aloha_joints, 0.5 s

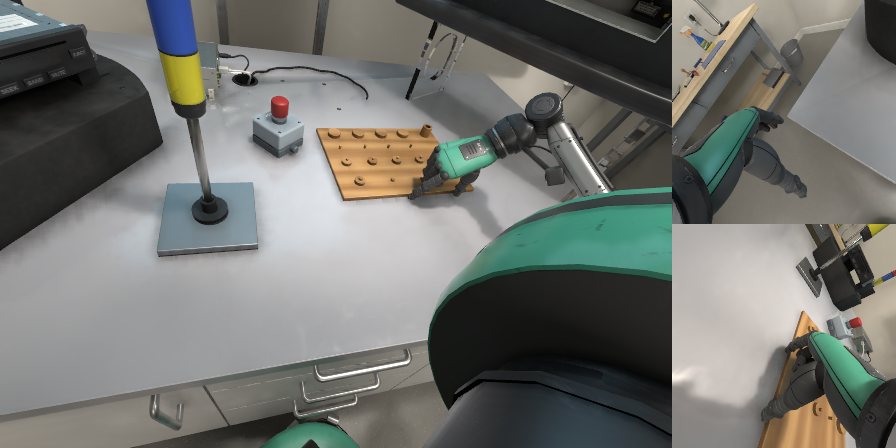R joints -25 54 59 93 101 -92 -91, 337 -564 773, 17 -8 -98, 44 90 0, 68, tips 15 -12 123, 15 98 126, 6 44 75, -10 40 66, -21 40 59. L joints 33 -6 15 139 -24 -116 1, 448 330 847, -1 0 -100, -82 -57 1, 96, tips 15 12 123, 21 -106 124, 4 -106 125, -13 -107 122, -28 -104 102. Torso joints 134. Base. Head -42 38. Camera 181 -57 1164, 40 -53 -75, -64 -74 18
[0.572, -0.110, 0.260, 2.422, -0.418, -2.018, 0.018, 1.00, 0.015, 0.012, 0.123, 0.021, -0.106, 0.124, 0.004, -0.106, 0.125, -0.013, -0.107, 0.122, -0.028, -0.104, 0.102, -0.436, 0.935, 1.031, 1.623, 1.762, -1.610, -1.597, 0.71, 0.015, -0.012, 0.123, 0.015, 0.098, 0.126, 0.006, 0.044, 0.075, -0.010, 0.040, 0.066, -0.021, 0.040, 0.059, 0.134, 0.000, 0.000, 0.000, -0.732, 0.661]

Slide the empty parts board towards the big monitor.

[0.573, -0.110, 0.257, 2.421, -0.420, -2.019, 0.019, 1.00, 0.015, 0.012, 0.123, 0.021, -0.106, 0.124, 0.004, -0.106, 0.125, -0.013, -0.107, 0.122, -0.028, -0.104, 0.102, -0.410, 0.973, 0.996, 1.563, 1.769, -1.602, -1.647, 0.68, 0.015, -0.012, 0.122, 0.016, 0.093, 0.126, 0.006, 0.044, 0.074, -0.010, 0.040, 0.066, -0.022, 0.040, 0.059, 0.134, 0.000, 0.000, 0.000, -0.732, 0.661]
